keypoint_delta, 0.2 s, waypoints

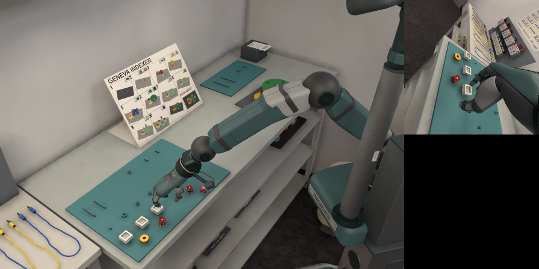R -116 896 840, -7 98 21, -94 0 -35, 28, tips 15 17 124, 15 76 125, 6 44 75. Base. Camera 960, 0 60 80, 100 1 0

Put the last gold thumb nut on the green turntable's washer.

R475504449495498508490498496t500500500i500500500m500500499 B500500500
